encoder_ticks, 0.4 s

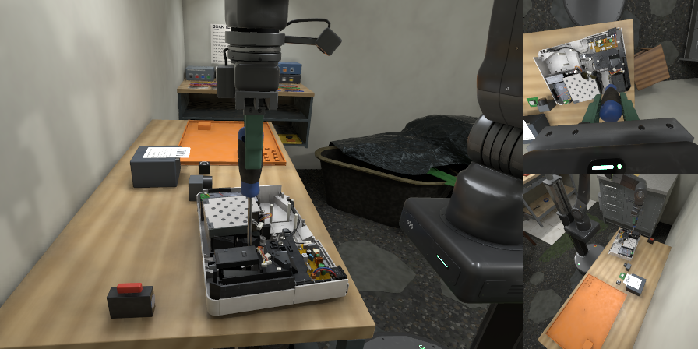R joints -21 31 78 0 72 -161, 549 120 228, -1 -1 -100, -3 100 -1, 33. Torso joints 490. Camera 566 523 379, -7 -91 -41, -100 6 5
1807,2397,2936,2047,2867,221,33,490

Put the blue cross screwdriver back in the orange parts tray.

1806,2389,2930,2045,2878,227,0,490
